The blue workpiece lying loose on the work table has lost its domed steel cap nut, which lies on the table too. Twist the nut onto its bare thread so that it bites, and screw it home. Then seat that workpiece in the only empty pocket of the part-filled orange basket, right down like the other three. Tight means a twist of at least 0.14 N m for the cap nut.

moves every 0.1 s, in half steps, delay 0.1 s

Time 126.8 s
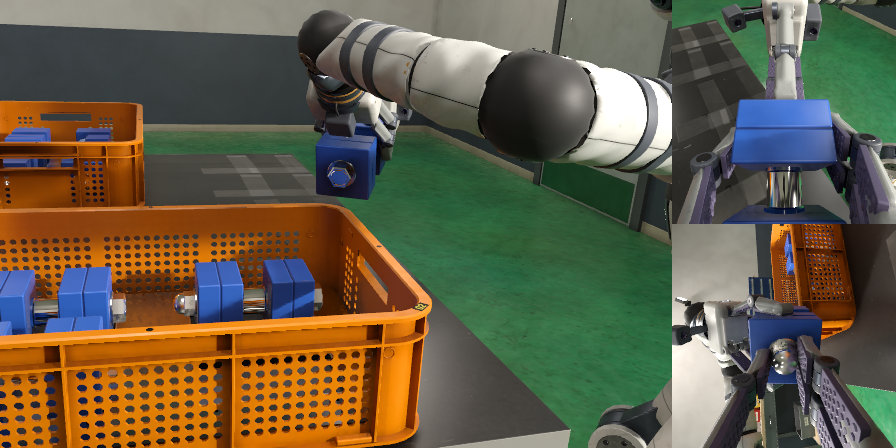C518 R512545499475520405536593510025e593541566 L509545486521559578597500475069e538519389

R499502501471526386500
R499504501471526386500e500500500
R500502500471526386500
R500502500471526386500e500500500
R500502500472524396500
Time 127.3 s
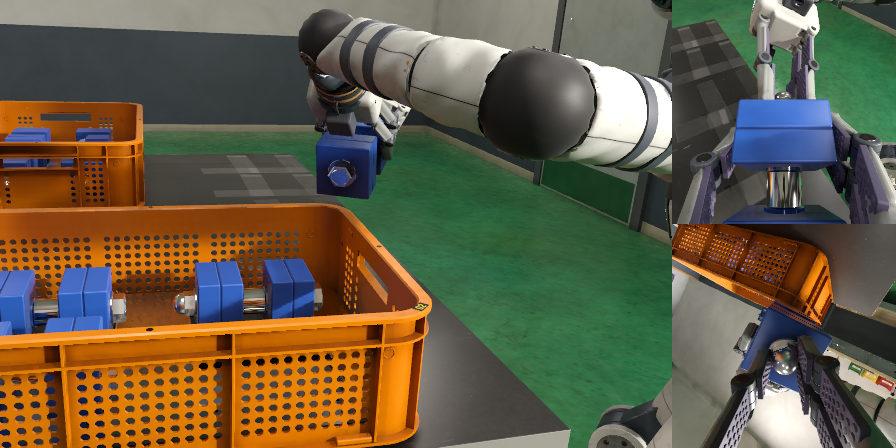C518 R512545499474521406596512476024e593541566 L509545486521559578597500474069e538519389

R500502500483516434500
R500502500494506476500
hold
hold
R500502500500500500514
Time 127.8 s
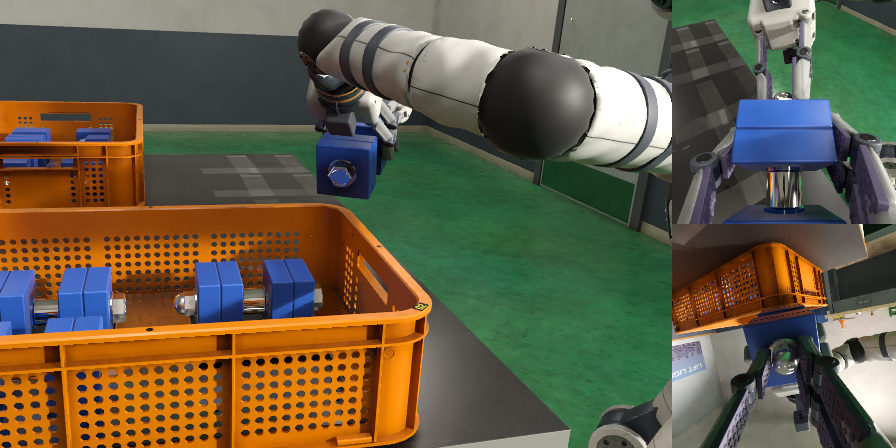C518 R512545499474521406594481470024e593540566 L509545486521559578597500474069e538519389

hold
hold
hold
hold
R500498500501500501500
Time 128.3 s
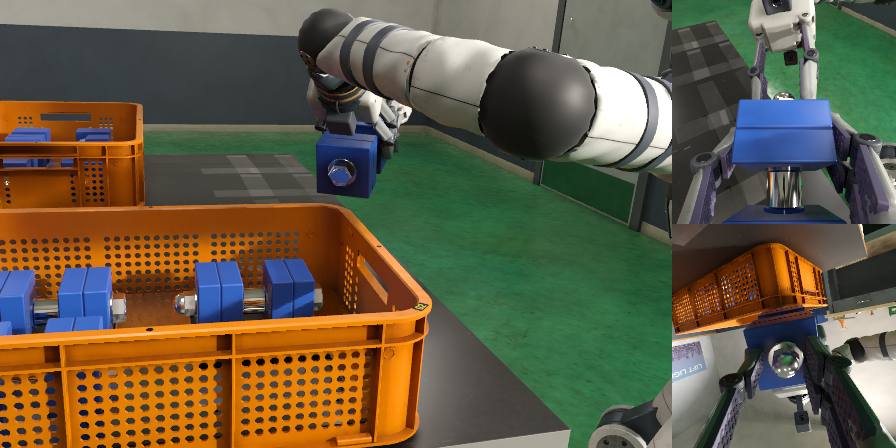C518 R512545499474521406594481470039e593540566 L509545486521559578597500474069e538519388

R500498500504498507500
R500500500512490543500
R500500500522482583500
R500500500527478603500
R501498499528476607500
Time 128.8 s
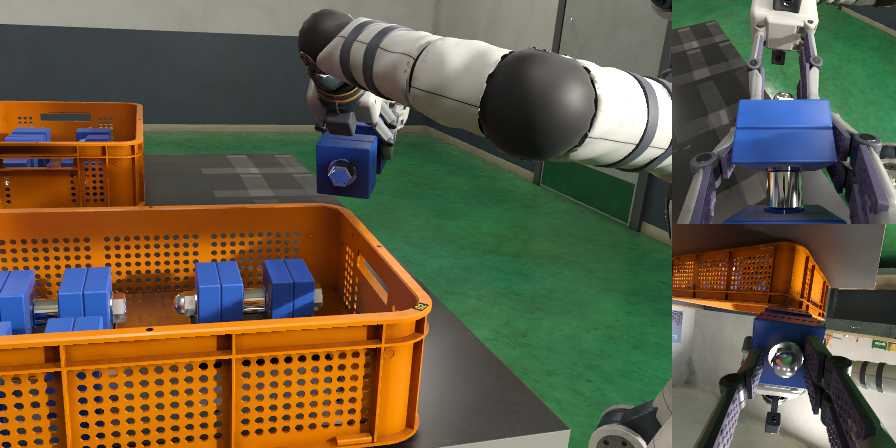C518 R512545499474521406593533482039e593542565 L509545486521559578597500474069e538519388

R501500499528476607500
R500500500528478607500
R500500500528476607500
R501500499527476606500
R501500499528478604500
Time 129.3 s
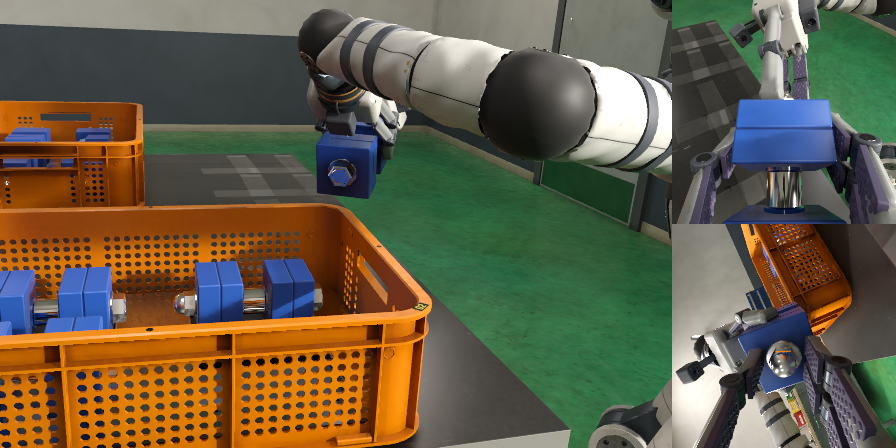C518 R512545499475520405522596514039e592547563 L509545486521559578597500474069e538519389

R500498500528478607500
R500500500528476607500
R500502500528476604500e497500494
R500500500530476606500
R500498500528476607500e499496499
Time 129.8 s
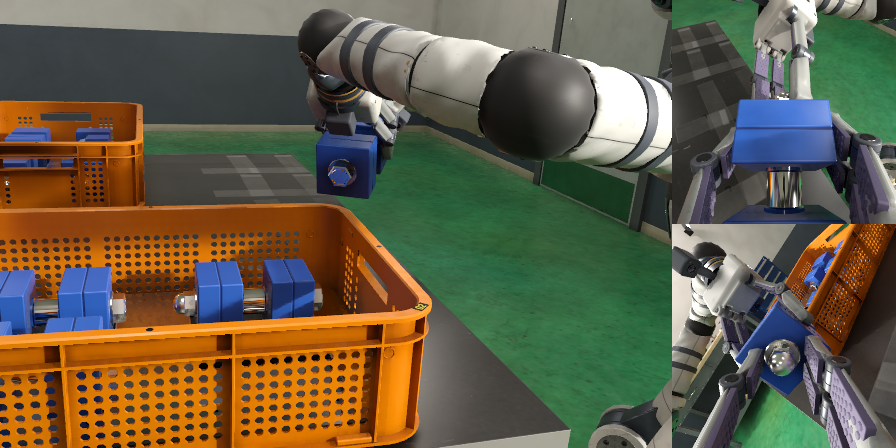C518 R512545499476520405429563532039e591548561 L509545486521559578597500474069e538519389

R501500499528476604500
R500500500528478607500e500498503
R500500500527476606500
R501498501530476606500
R500500500530476606500e503496503
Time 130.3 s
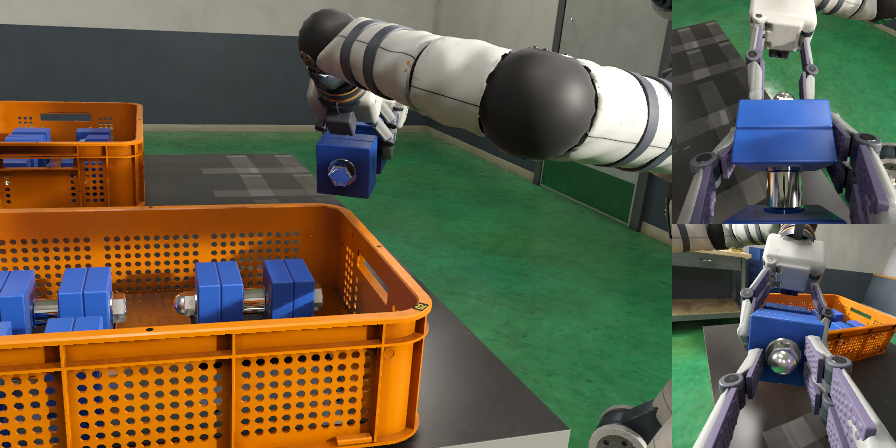C518 R512545499476521405411457513039e591549560 L509545486521559578597500474069e538519389

R500500500526478599480
R501500501517486563500
R501500499
R500500500
R500500500500500500500
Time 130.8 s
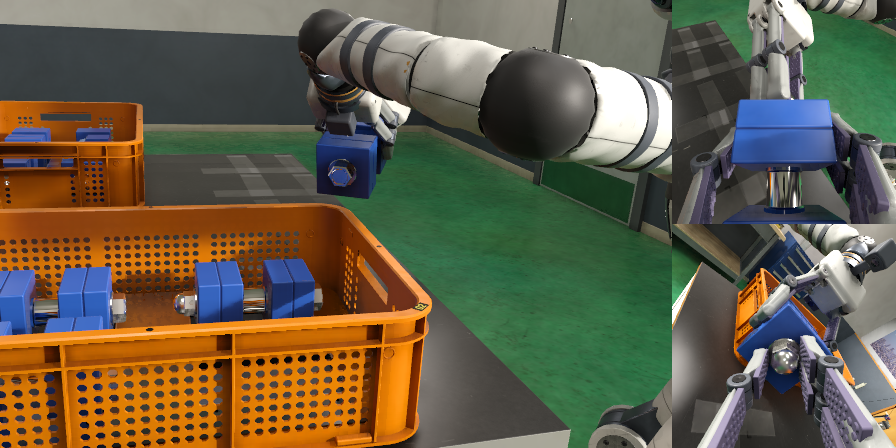C518 R512545499476522405432427500025e591548560 L509545486521559578597500475069e538519388

hold
R500500500497502494500
R500500500489510458493
R500500500478518420504
R500498500474522404500
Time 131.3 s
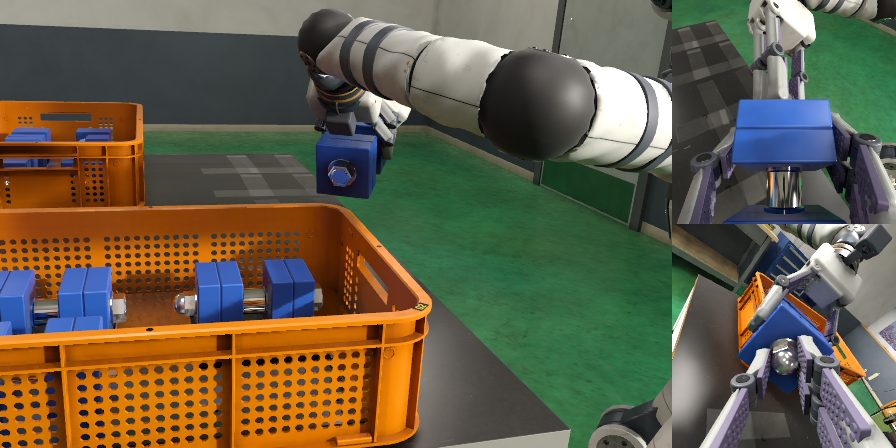C518 R512545499476521405410459513024e591548561 L509545486521559578597500475069e538519389

R500498500474522401500
R500500500473524400500
R500500500474524401500
R499500501474524401500
R497500500473524400500
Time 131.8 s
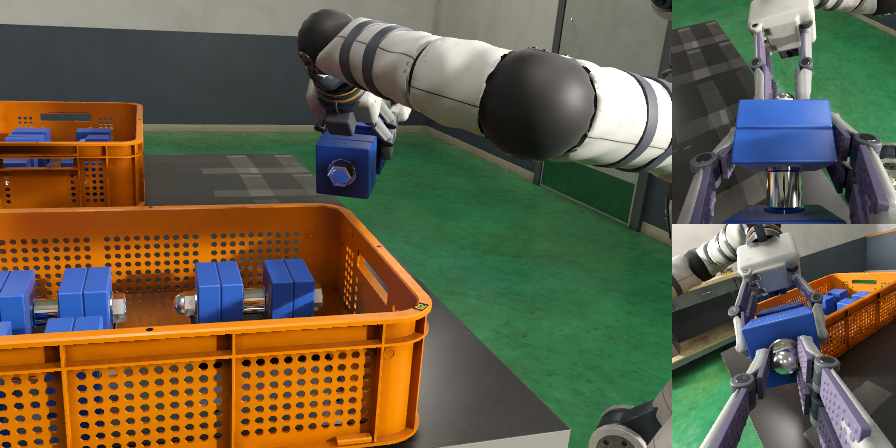C518 R512545499476520405415543530025e592545563 L509545486521559578597500474069e538519389

R497500500473524400500e502480511
R499500501474524398500
R499500501474524398500
R499502501476522400500e503498503
R499502501476522400500
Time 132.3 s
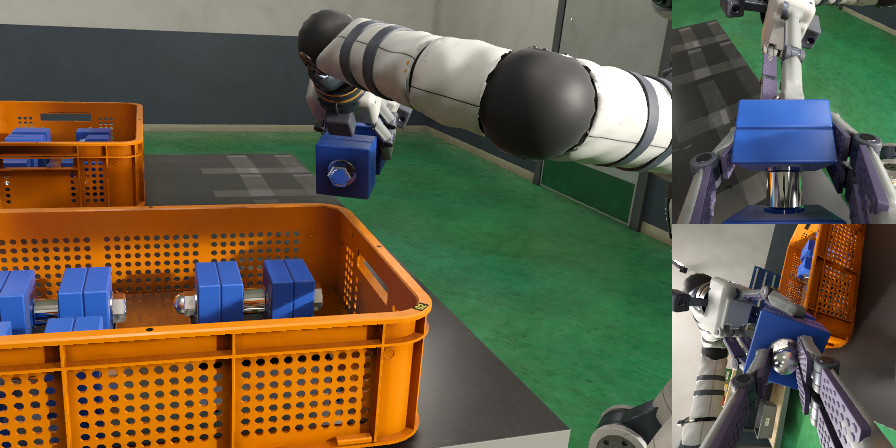C518 R512545499476519405493597522024e592542565 L509545487520559578597500475069e538519389

R499502501474522401500e500496503
R499500501474524398500e503500503
R500502500476522406500
R500502500485514440500
hold
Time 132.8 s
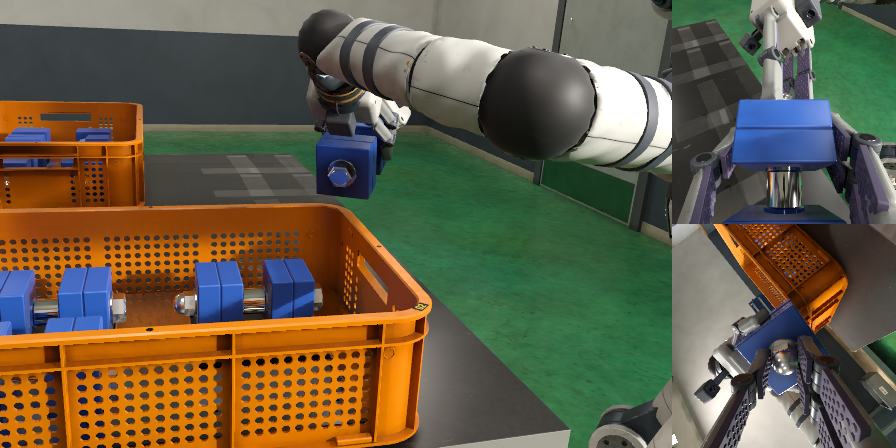C518 R512545499475520405568573497024e593541566 L509545486521559578597500474069e538519389

hold
hold
R499502501499502490490
R499502501495506480500
R500502500494506476500
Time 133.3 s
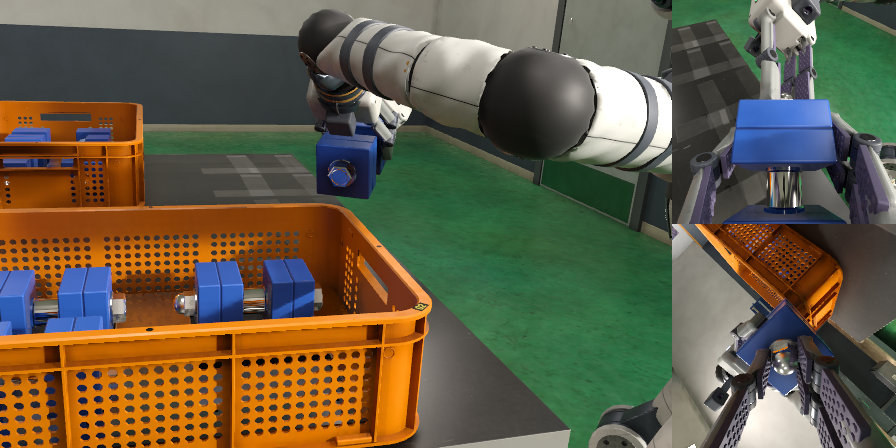C518 R512545499475520405574567494024e593540566 L509545486521559578597500475069e538519389

R500502500494506476500e501508499
R500502500494506473500
R500504500494506473500
R499502501494506476500e501506499
R499502501494506476500
